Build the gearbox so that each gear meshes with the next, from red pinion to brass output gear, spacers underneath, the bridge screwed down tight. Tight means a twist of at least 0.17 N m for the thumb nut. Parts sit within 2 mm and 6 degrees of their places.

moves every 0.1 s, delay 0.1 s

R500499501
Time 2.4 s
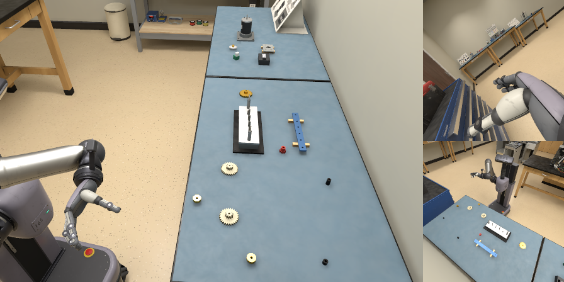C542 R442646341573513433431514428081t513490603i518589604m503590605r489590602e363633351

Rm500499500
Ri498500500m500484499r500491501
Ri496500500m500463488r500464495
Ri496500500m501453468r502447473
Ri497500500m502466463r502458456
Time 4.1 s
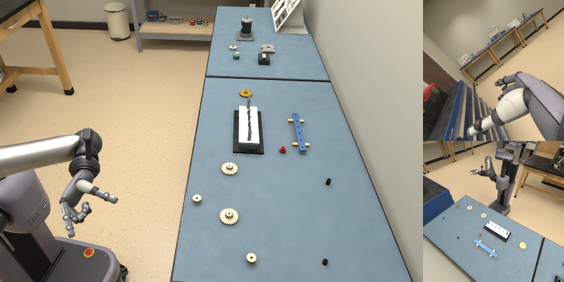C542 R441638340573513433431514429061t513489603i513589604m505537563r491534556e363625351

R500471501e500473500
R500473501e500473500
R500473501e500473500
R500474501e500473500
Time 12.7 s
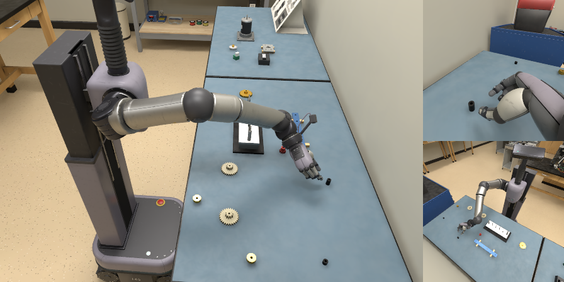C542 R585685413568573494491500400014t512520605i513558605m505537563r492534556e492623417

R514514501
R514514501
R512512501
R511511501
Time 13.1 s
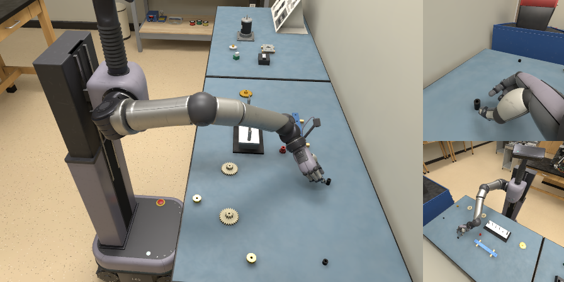C542 R588688413568573494491500400014t512520605i513558605m505537563r492534556e495629419

R509510500
R508509500
R505505500
hold
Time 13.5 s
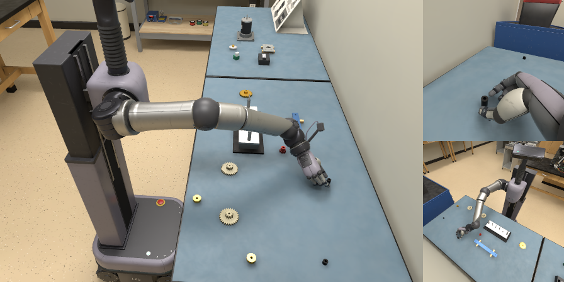C542 R592693413568573494491500400014t512520605i513558605m505537563r492534556e497635422

hold
R499499501t500505500i500496500
Rt500506500i500495500
R500499501t500506500i500495500
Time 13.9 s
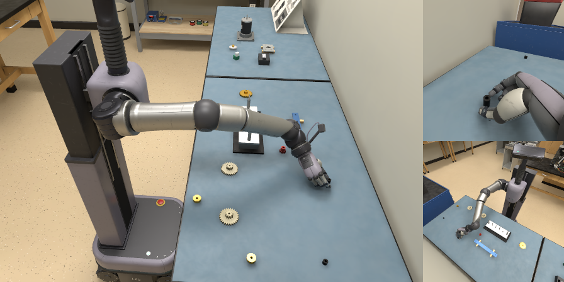C542 R593693413568573494491500400013t512521605i513557605m505537563r492534556e497636423

Rt500505500i500495500
Rt500505500i500495500
Rt500505500i500495500
Rt500501499i500498499
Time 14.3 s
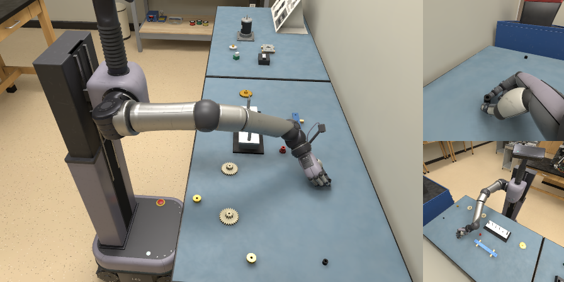C542 R593694413568573494491500400004t512528605i513551606m505537563r492534556e497636423

Rt501504498i501495498m500500498r500500498
Rm500500497
Rt501506499i501495499r500500497
Rt500506499m500500497
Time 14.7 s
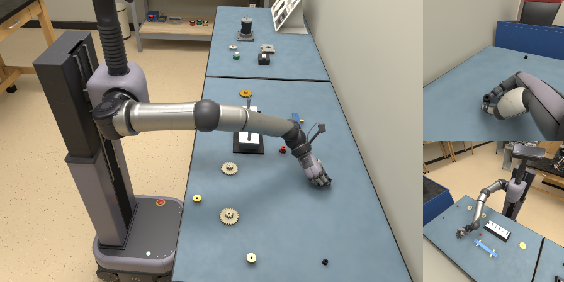C542 R593694413568573494491500400003t513528604i513550605m505537561r492534554e497636423

Rr500500498
Rm500500498r500501498
hold
hold
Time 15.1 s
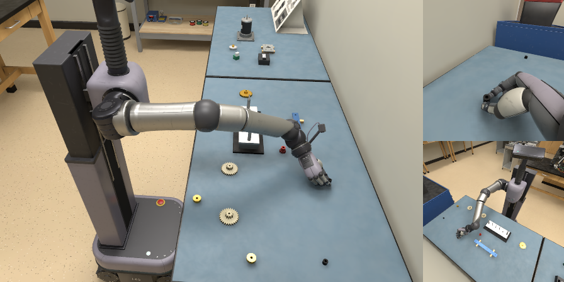C542 R593694413568573494491500400002t512529605i513550606m505537558r492534552e497636423

R499490501
R497481502
R491474507
R483472514
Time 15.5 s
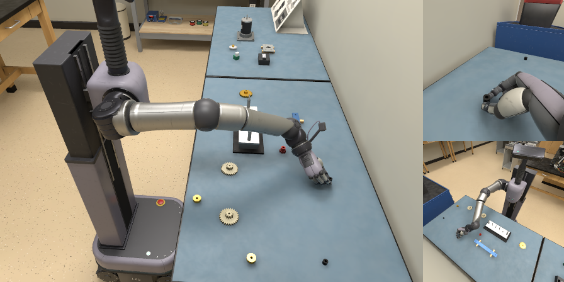C542 R593691413568573494491500400002t512529605i513550606m505537558r492535551e497635422

R472471524
R463472532
R456473538
R452474540
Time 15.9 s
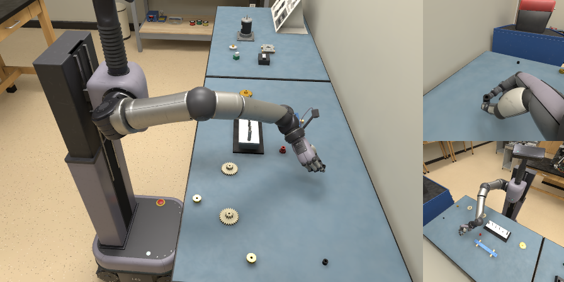C542 R586682420568573494491500400002t512529605i513550606m505537558r492535551e493623420

R451475542
R450477543
R449479543
R449481544
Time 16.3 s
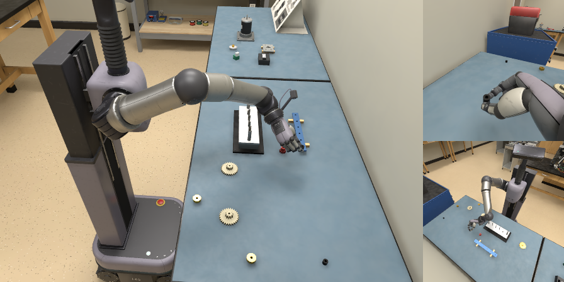C542 R570674434569572494492500400002t512529605i513550606m505537558r492535551e487611421

R448484544
R448487545
R449489544
R450491543
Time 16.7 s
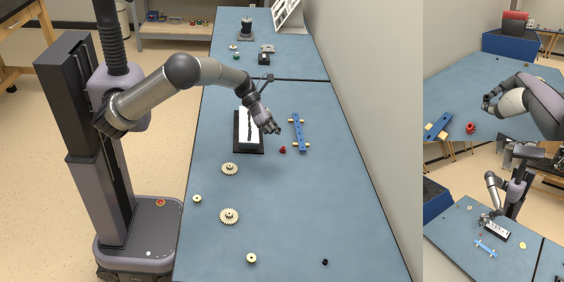C542 R553668448569572494492500400002t512529605i513550606m505537558r492535551e481602425

R455494539
R462497533t502505499
R474502523501500500500
R484507514
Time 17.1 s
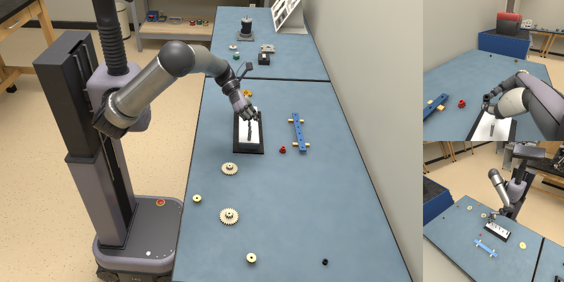C542 R537666461569573494491500400002t512529605i513550606m505537558r492535551e478598432

R492507507
hold
hold
hold
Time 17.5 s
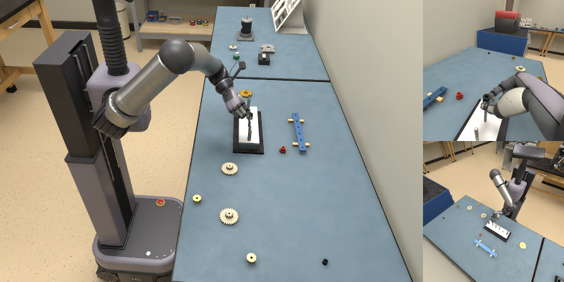C542 R533667465569573494491500400002t514529605i513550606m505537558r492535551e478598435

R500500501
hold
R500501501499500500500
R499503501498500501500
R499505502497500502500
R499506502
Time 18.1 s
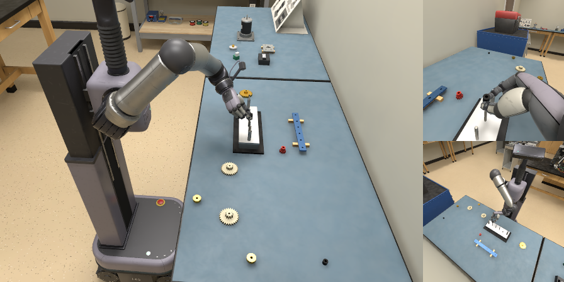C542 R533668465568573494491500400002t514529605i513550606m505537558r492535551e479598435

R499507501498500501500t499505498
R500507501
R500506500
R500506500
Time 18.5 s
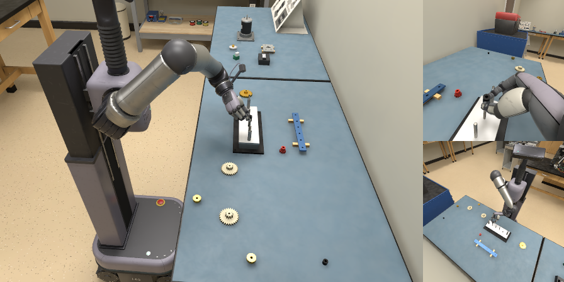C542 R533670465567574492492497400002t513529604i513550606m505537558r492535551e480600437

hold
hold
R499501501
R499500501
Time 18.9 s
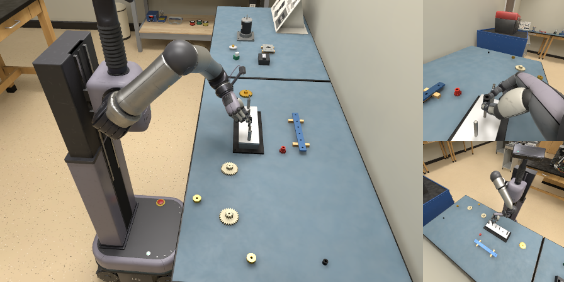C542 R533672465567574492491497400002t512529604i513550606m505537558r492535551e480600437

hold
Rt501504499
hold
hold
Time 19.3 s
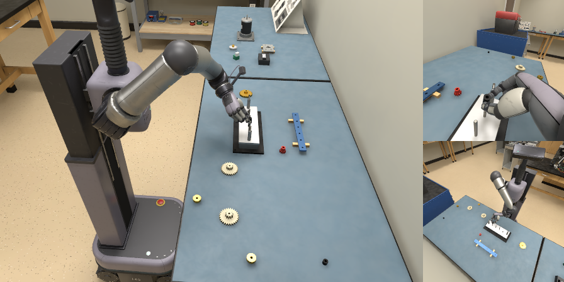C542 R533672465567574492491497400002t512529604i513550606m505537558r492535551e480600437

R500500500
hold
hold
R499507500
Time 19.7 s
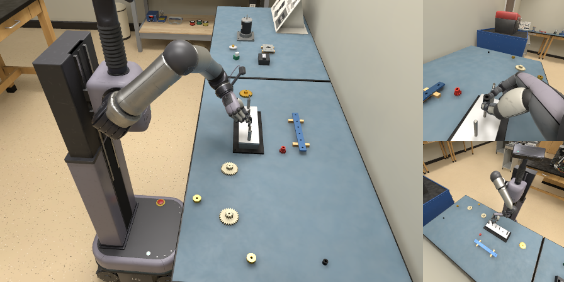C542 R533672465567574492492497400002t513529604i513550606m505537558r492535551e480601437

R499514500
R499521500
R500523501
R500520501
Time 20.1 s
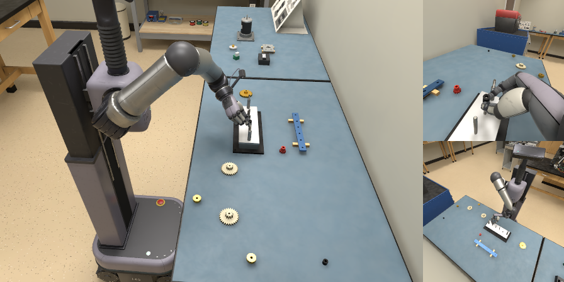C542 R533676465567574492491497400002t513529604i513550606m505537558r492535551e482602438

R499515501
R499511500
R499509500
hold
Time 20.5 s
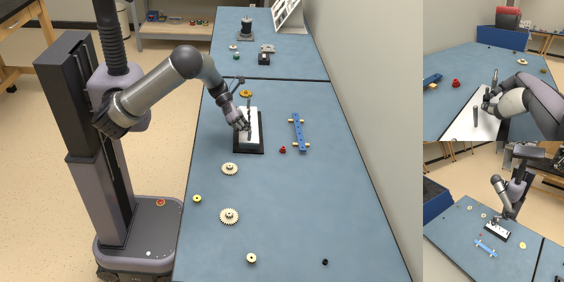C542 R533682465567574492491497400002t513529604i513550606m505537558r492535551e484605440

Rt500503499i500496499
Rt500501500i500499500
Rt500499500i500501500
Rt500498500i500502500
Rt500497500i500503500
Rt500496500i500505500
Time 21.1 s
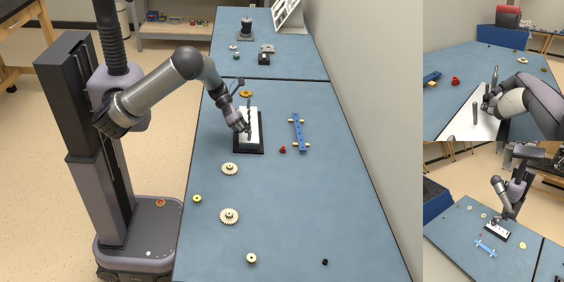C542 R533684465567574492491497400004t513527605i513551606m505537558r492535551e484606441

Rm500500502r500499502
Rm500499503r500499503
Ri499501500r500499503
R497496501m500500502r500500502
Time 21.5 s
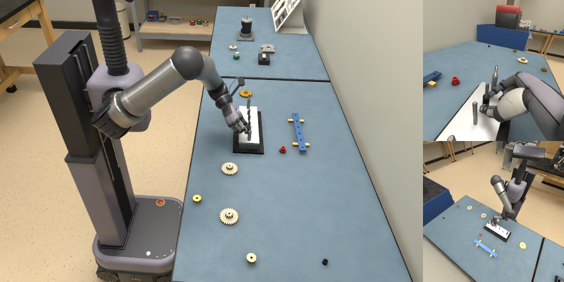C542 R533684465567574492491497400010t513524604i513556606m505536560r492534553e484606441

R491490502m500500502
R485484499r500500501
R480481494500501500500
R480483481500502500500t500497500i500502500m500501501
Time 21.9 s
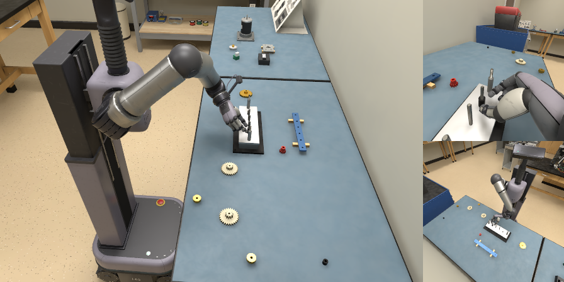C542 R530680465567574492492497400010t513524604i513556606m505536562r492534555e483604440

R482490466500504500500
R486497451500505500500
R490502441500506500500
R495504436500506499500
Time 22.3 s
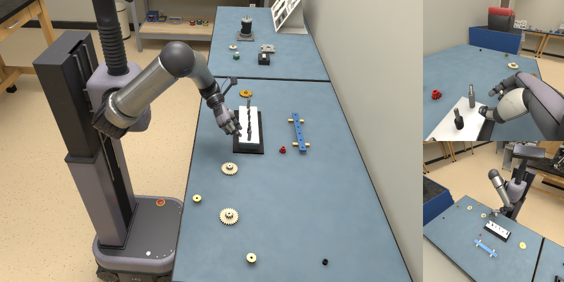C542 R525677453567574489487497401014t513521605i513558606m505537563r492534555e479599432

R501504435501506499500
R506503435501506500500
R511502436500506500500
R514501436500506500500
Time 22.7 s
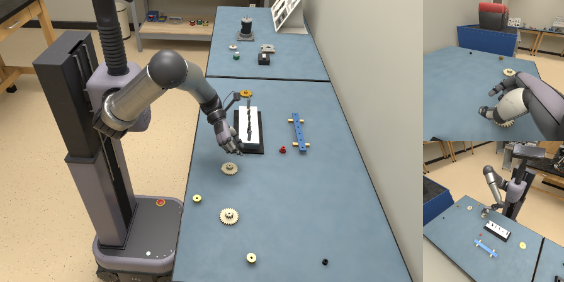C542 R525679431567573486481498402014t513521605i513558606m505537563r492534555e475597417

R517501437500506500500
R519501437500506499500
R521501437500506499500
R522501438500506499500
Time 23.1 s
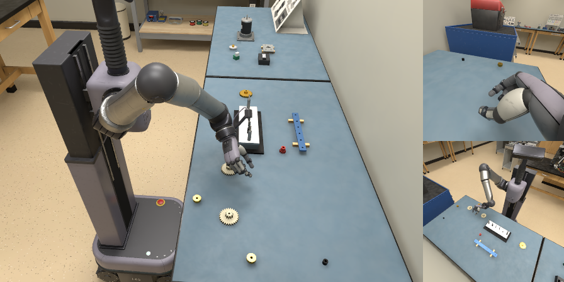C542 R531679409566573482474499403014t513521605i513558606m505537563r492534555e470599404

R524502439500505500500
R526502440500505500500
R528503441500505500500
R530504442500505499500
